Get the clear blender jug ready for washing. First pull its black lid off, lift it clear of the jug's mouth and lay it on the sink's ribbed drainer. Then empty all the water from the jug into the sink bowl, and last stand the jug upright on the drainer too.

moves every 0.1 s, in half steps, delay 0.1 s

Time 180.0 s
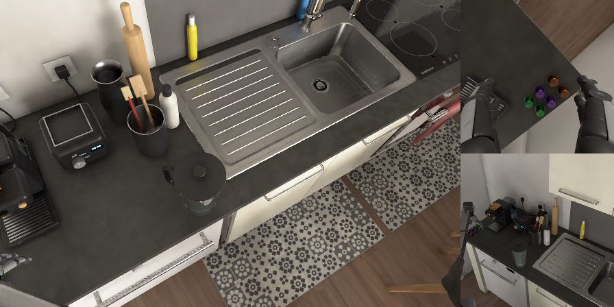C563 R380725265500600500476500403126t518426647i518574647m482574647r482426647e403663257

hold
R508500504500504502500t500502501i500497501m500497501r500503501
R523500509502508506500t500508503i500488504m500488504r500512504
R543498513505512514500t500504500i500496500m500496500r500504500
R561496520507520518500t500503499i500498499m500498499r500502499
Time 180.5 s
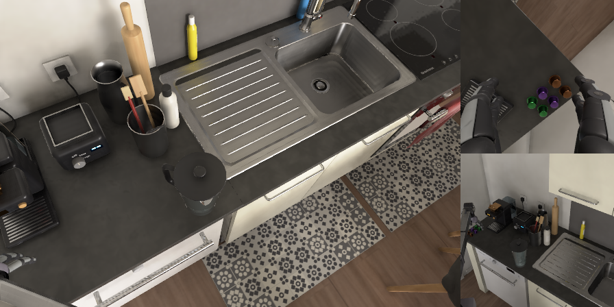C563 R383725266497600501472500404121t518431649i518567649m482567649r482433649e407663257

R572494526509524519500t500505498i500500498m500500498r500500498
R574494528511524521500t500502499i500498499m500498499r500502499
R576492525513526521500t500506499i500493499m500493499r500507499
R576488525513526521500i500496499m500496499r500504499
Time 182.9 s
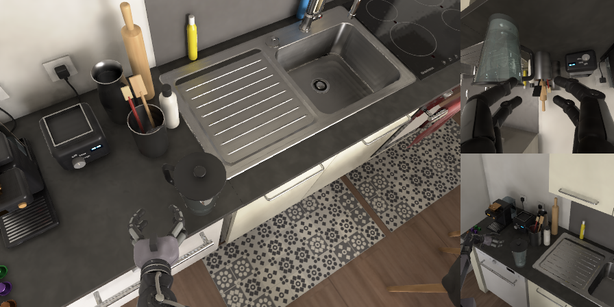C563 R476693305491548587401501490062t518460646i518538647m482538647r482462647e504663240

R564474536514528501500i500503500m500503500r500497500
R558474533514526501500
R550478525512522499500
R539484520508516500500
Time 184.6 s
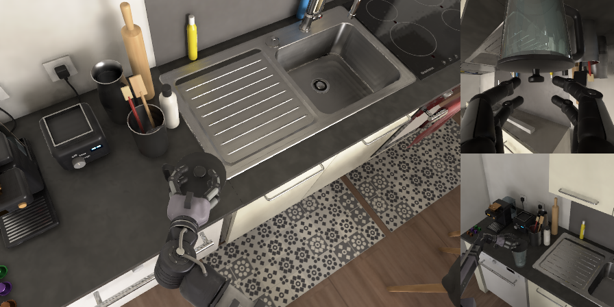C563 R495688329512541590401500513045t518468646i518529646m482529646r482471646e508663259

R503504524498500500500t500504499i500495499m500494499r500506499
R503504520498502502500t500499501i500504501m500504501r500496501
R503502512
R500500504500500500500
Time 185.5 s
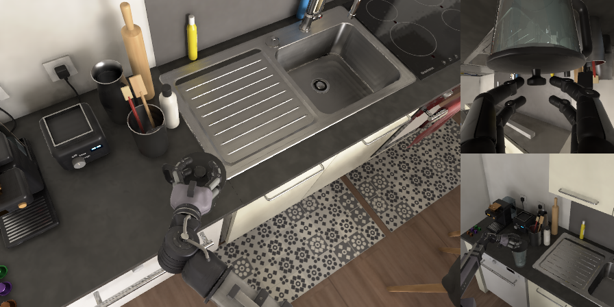C563 R496689333512542590401500513038t518473647i518527647m482527647r482473647e508663263

Rt500506500i500495500m500495500r500505500
Rt500506500i500495500m500495500r500505500
Rt500501500i500499500m500495500r500505500
Ri500500499m500495500r500505500
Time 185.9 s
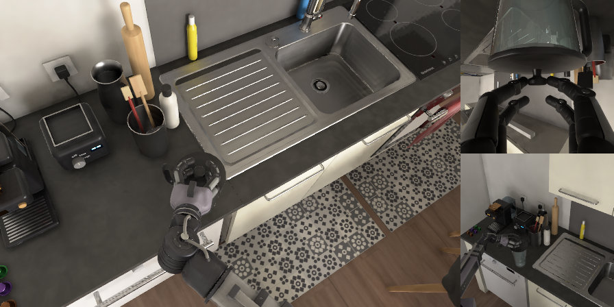C563 R496689333512542590401500513028t518479647i518523647m482521647r482479647e508663263

Rm500495500r500505500
Rm500495500r500505500
Rm500495500r500505500
Ri500501500m500495500r500505500
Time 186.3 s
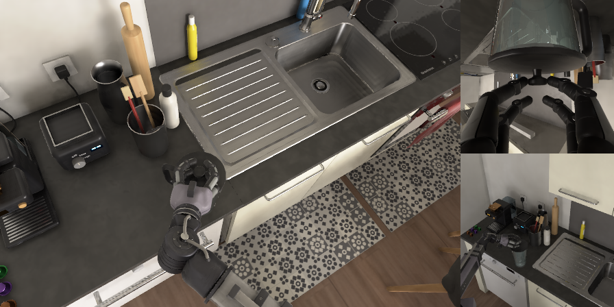C563 R496689333512542590401500513030t518478647i518524646m482515647r482485647e508663263

Rm500495500r500505500
Rm500495500r500505500
Rm500495500r500505500
Rm500495500r500505500
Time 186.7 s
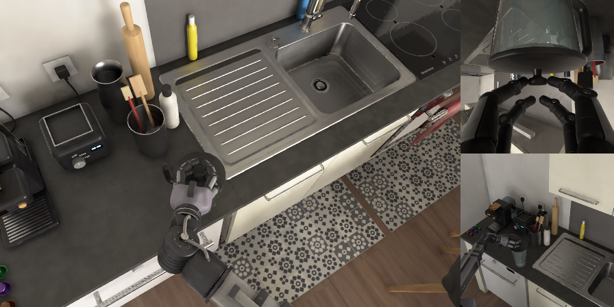C563 R496689333512542590401500513030t518478647i518524646m482510647r482490647e508663263

Rt500504498i500497499m500497498r500503498
Rt500510497i500489497m500490495r500510495
Rt500514495i500482494m500484491r500516491
Rt500512496i500483495m500485492r500515492
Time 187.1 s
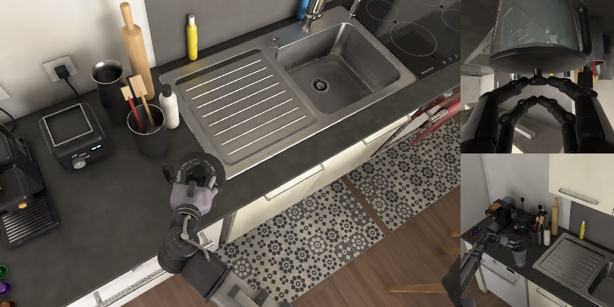C563 R496689333512542590401500513027t518480646i518524646m482506646r482494646e508663263

Ri500482494m500485492r500515492
Rt500512496
Rm500484492r500516492
R500496500i500482494
R500482500i500481494e500482500
R500466500t500513495m500483491r500517491e500466500
R500454500e500458498
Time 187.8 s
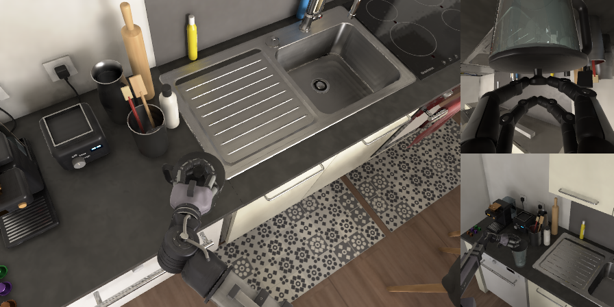C563 R496687333512542590401500513025t518481646i518523646m482505645r482495645e508659263

R500450500e500456498
R500454500e502458500
R500466500e502462500
R500484500e500482500
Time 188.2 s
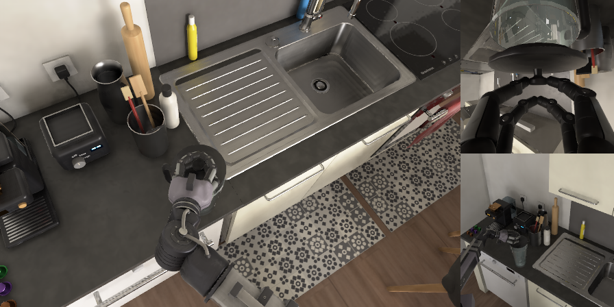C563 R496678333512542590401500513025t518482646i518523646m482505645r482495645e508652263

hold
hold
R503500514500498500500
R506500532500494500500
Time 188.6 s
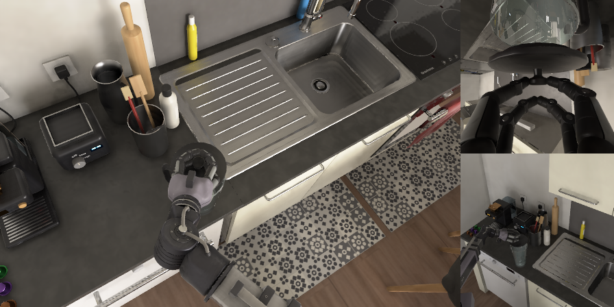C563 R496676333512542590401500513025t518482646i518523646m482505645r482495645e508650263

R511500553500492500500
R514500569500490500500
R515500579500488500500
R515500579500488500500
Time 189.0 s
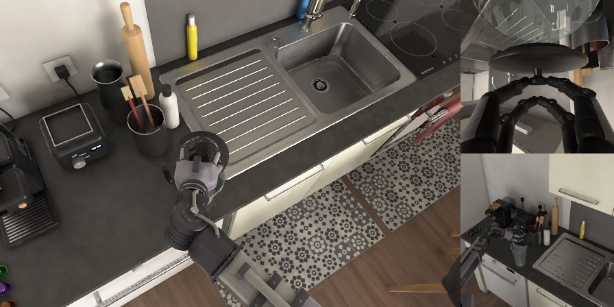C563 R498676346506542590400500506025t518482646i518523646m482505645r482495645e513650276

R515500579500490500500
R515498579500490500500
R515498579500488500500
R515498579500488500500
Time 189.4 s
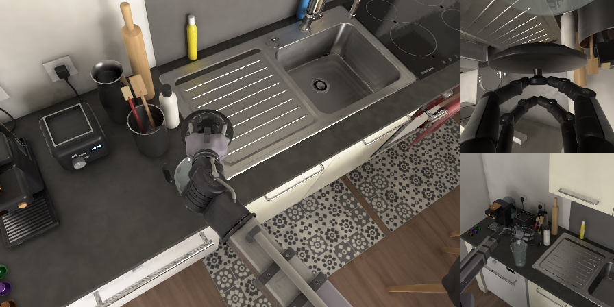C563 R501676362499542591400500499025t518482646i518522646m482505645r482495645e517650287

R515498579500488500500
R513498581500488500500
R515500581500488500500
R515500579500488500500
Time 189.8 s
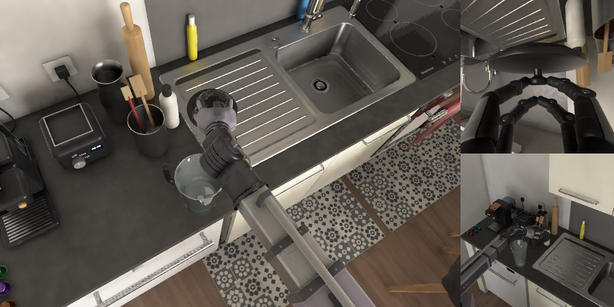C563 R504676380491542590401500490025t518482646i518522646m482505645r482495645e523650304

R515498579500488500500
R515500579500488500500
R517500581500490500500
R517500581500490500500
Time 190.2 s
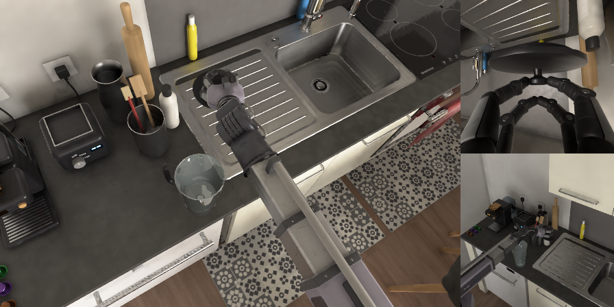C563 R506676398482542589402500481025t518482646i518522646m482505645r482495645e529650321

R515500579500488500500
R515498577500488500500
R515498577500488500500
R514500571500490500500
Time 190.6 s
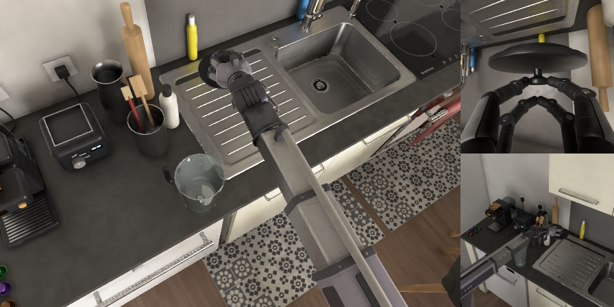C563 R510676418474542587404500471025t518482646i518522646m482505645r482495645e536650344

R512500557500492500500
R506498538500494500500
R503498518
hold
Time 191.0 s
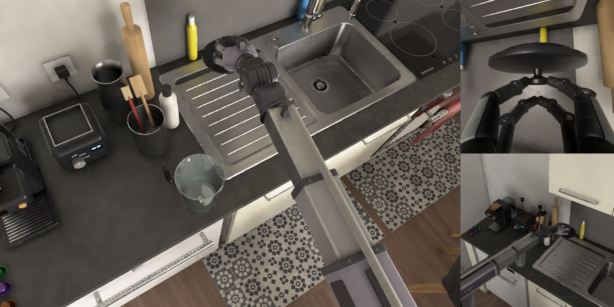C563 R512676429469542585406500466025t518482646i518522646m482505645r482495645e539650353

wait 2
R500500500
R500502500
R500508500e500508500
R500518500e500518500
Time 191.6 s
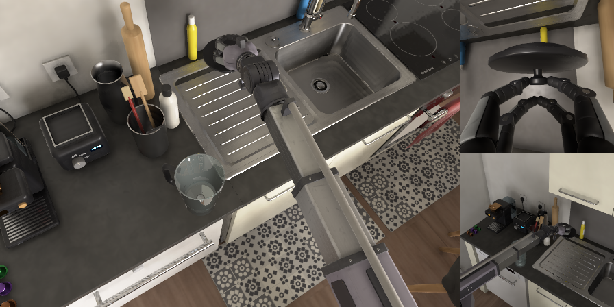C563 R512676429469542585406500466025t518482646i518522646m482505645r482495645e539650353

R500528500i500480493e500530500
R500536500e500536500
R500546500e500542502
R500552500e500542502
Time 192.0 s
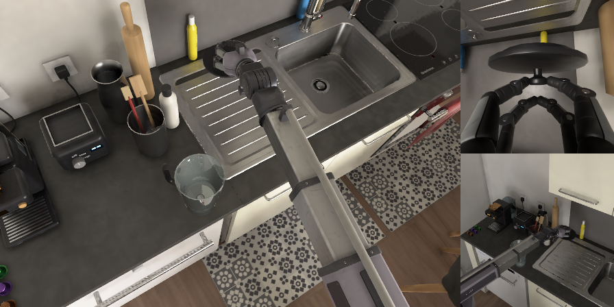C563 R512684429469543585406500466025t518481646i518522646m482505645r482495645e539658353

R500556500e498542504
R500554500e500544502
R500548500e500542500
R500550500e500542500
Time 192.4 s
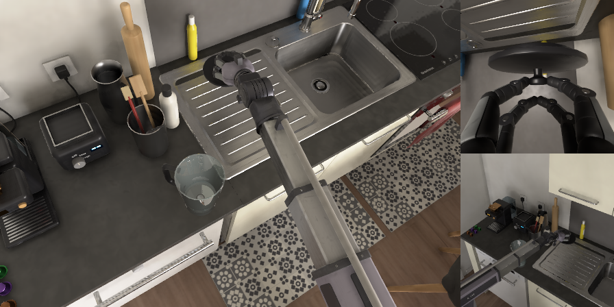C563 R512694429469544584406500466025t518481646i518522646m482505645r482495645e539665354

R500550500e500544500
R500550500e500544500
R500548498e500542500
R500548498e500544500
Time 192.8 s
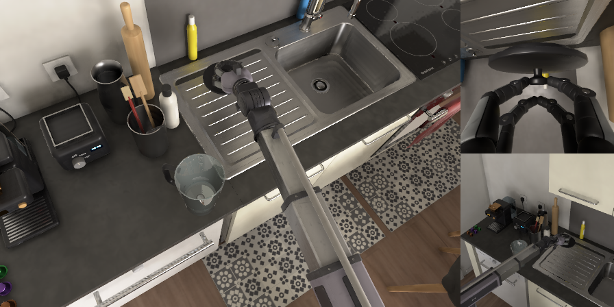C563 R512705429469544584406500466025t518481646i518522646m482505645r482495645e539678354

R500548500e500542500
R500548500e500542502
R500550500e500544502
R500548500e500542502
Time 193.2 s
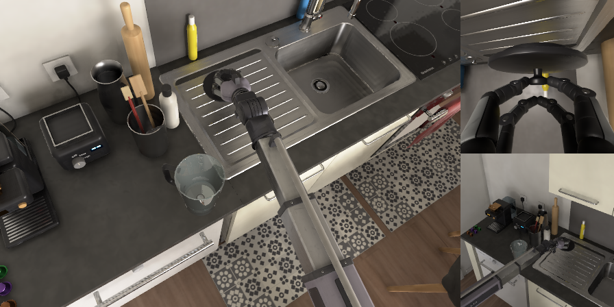C563 R512714429469544585406500466025t518481646i518522646m482505645r482495645e539685354

R500550500e500542502
R500550500e500542502
R500548500e500542502
R500550500e500544500
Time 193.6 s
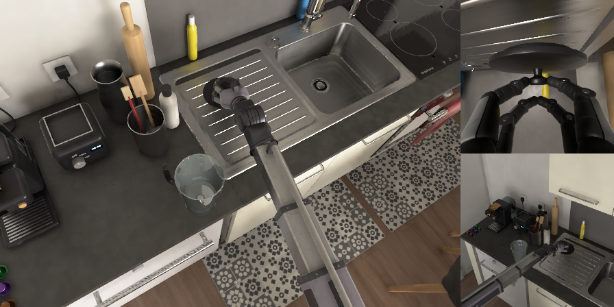C563 R512725429469544584406500466025t518481646i518522646m482505645r482495645e539698354

R500550500e500544500
R500546500e500542500
R500540500e502542498
R500532500e502538498
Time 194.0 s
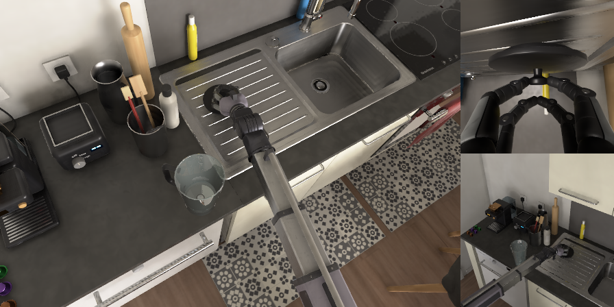C563 R512733429469543585406500466025t518481646i518522646m482505645r482495645e539705354

R500522500e502526498
R500510500
hold
hold
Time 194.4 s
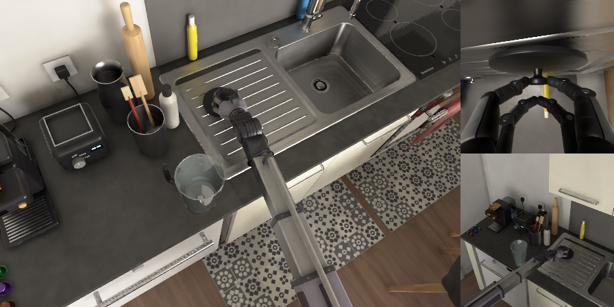C563 R512737429469542585406500466025t518481646i518522646m482505645r482495645e539711353

hold
Rt500511496i500482493m500484492r500516492
Rt500497501i500497500m500502501r500498501
Rt500465503i500530504m500541507r500459507
Rt500435493i500560496m500573498r500427498
Rt500429480i500568487m500581486r500419486
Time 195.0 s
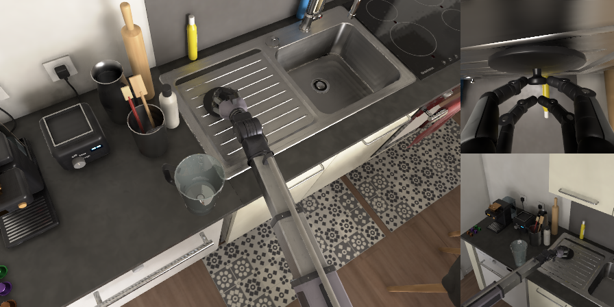C563 R512737429469542585406500466060t518460650i518537650m482526652r482474652e539711354

Ri500544485
Rt500479486i500528483m500531483r500469483
Rt500491492m500516488r500484488
hold
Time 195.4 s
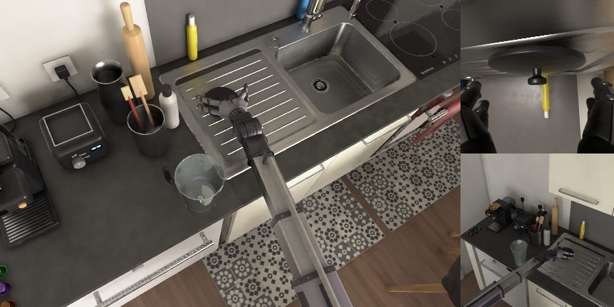C563 R512737429469542585406500466126t518407634i518593636m482594636r482406636e539711353

hold
hold
R505498486502494500500t500500501i500499500m500499501r500501501
R510496469502490502500t500502502i500497502m500497502r500503502
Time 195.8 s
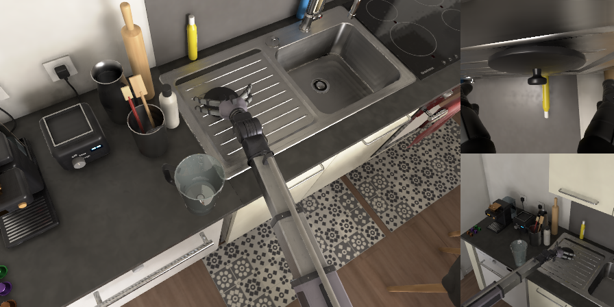C563 R512737429469542585406500466126t518400627i518602629m482602629r482398629e539711354

R515494451502486504500t500503502m500496503r500504503
R518494437502480504500t500501500i500498501m500498501r500502501
R522492427502476506500t500501500i500498502m500498501r500502501
R519490425502476506500t500504503i500492505m500493505r500507505
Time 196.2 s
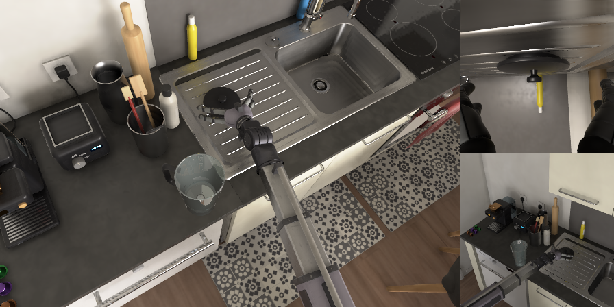C563 R515736419459541582410499456126t518402629i518599631m482599631r482401631e548711345

R519492425502474506500t500504504i500496502m500496502r500504502
R521492423502472506500t500503502i500496502m500496503r500504503
R522490427502472506500t500500501i500500499m500500499r500500499
R521490425502470506500t500504503i500496502m500496502r500504502
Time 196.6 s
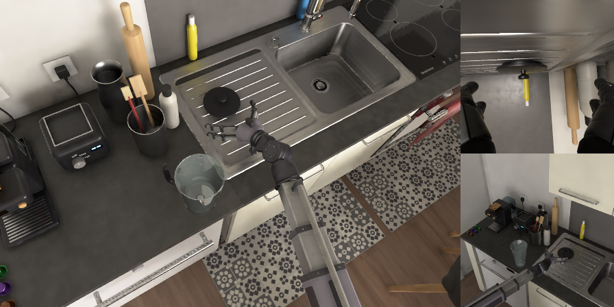C563 R519734400440537571422495437126t518406632i518593634m482593634r482406634e564711330

R521490425500468506500t500503503
R522492427500468506500t500505504i500495504m500495503r500505503
R522492429500468506500t500504504m500497503r500504503
R522490429498466506500t500502501i500497502m500497502
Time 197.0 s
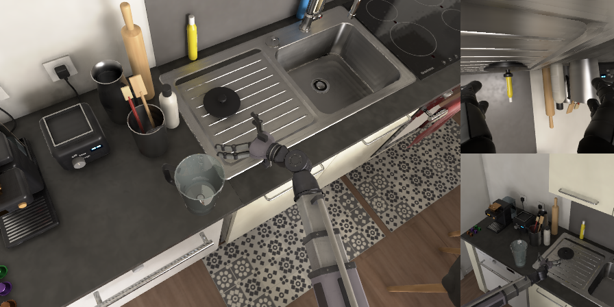C563 R524731383424533556439493421126t518410636i518589637m482589637r482411637e576711323

R522490427498466506500t500506503i500490505m500489506r500511506
R519492425498468506500t500504503i500496503m500496503r500503503
R513490423498470506500t500502501i500498501m500497501r500502501
R511490425498472506500t500505503i500493504m500493504r500507503
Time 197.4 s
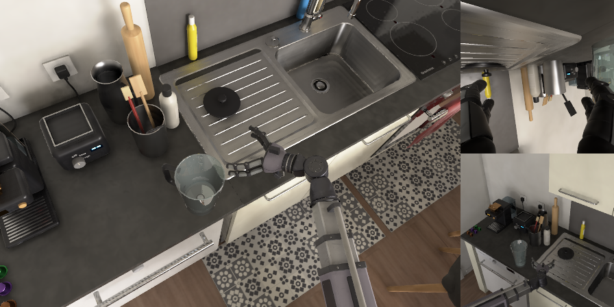C563 R528730368412530537458490410126t518415639i518582641m482582641r482418641e584711320

R506492428496476506500t500502501i500500501m500500501r500500501
R501490426496482506500t500502501i500496502m500496502r500505503
R495490424496486506500t500499500i500503498m500503498r500497499
R491490424496490506500
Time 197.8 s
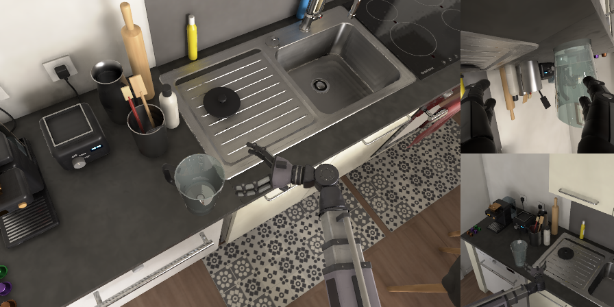C563 R529727350406526521475487404126t518418641i518581643m482581643r482419643e589711313

R490490427496494506500
R488490431498494506500
R491492444498496504500i500501500m500501500
R494494462498498504500
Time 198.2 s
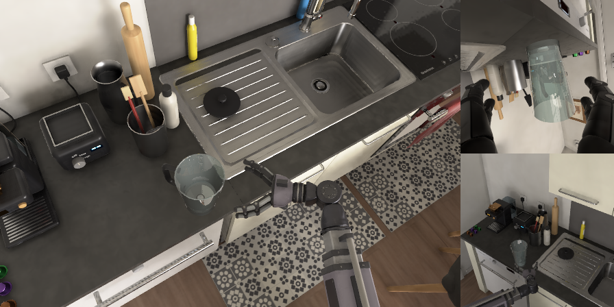C563 R527725334404522515481484403126t518417641i518583641m482582641r482418642e588711300

R497496480
hold
R498500500500498500500
hold
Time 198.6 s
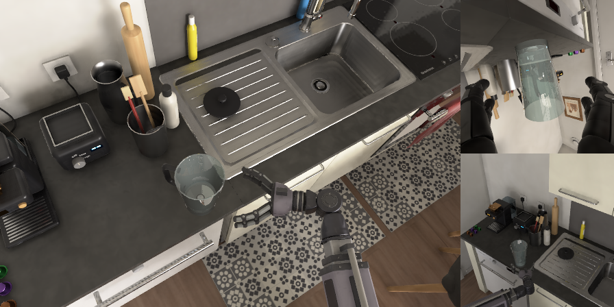C563 R526724329403521514482483403126t518417641i518583641m482583641r482417642e588711295

R498500500i500499500m500499500r500501500
R488502503r500500499
R472502504t500501501i500499501m500499501r500501500
R452500507502500500500t500504502i500495503m500496503r500505503
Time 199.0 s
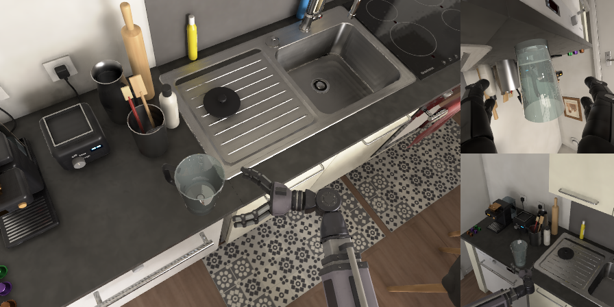C563 R524724329403521513483483403126t518417641i518582641m482582641r482418641e585711296

R440500510504500500500t500502501i500500501m500500501r500499500
R432500510504500500500t500503501i500497501m500496501r500501500
R432500508504500500500t500507503i500489504m500489504r500509503
R442500508t500499499i500497501m500497501r500501500
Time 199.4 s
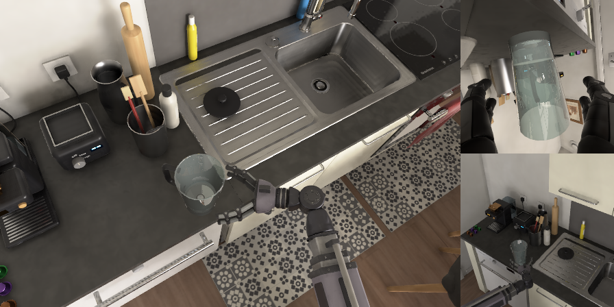C563 R510724331403521513483485402126t518421643i518579643m482579643r482420642e574711298

R452500507502498500500t500504502i500491504m500491504r500508504
R464500506t500500501i500492501m500491501r500511502
R470500504502500500500t500502502m500492501
R484500501t500504502i500495500m500495500r500507501
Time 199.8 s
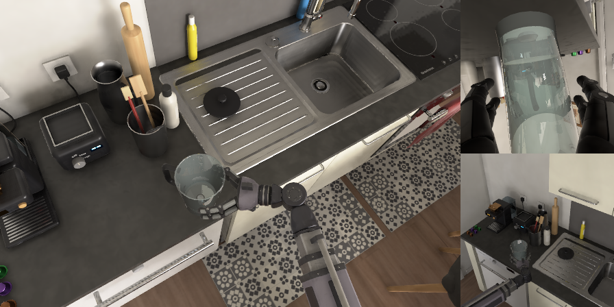C563 R501724332403521513484487402126t518424645i518570647m482570647r482429646e567711300

Rt500506501i500495500m500500501r500506500
Rt500507501i500495500m500500501r500501500
Rt500506500i500495500
Rt500506500i500495500m500501500r500501501
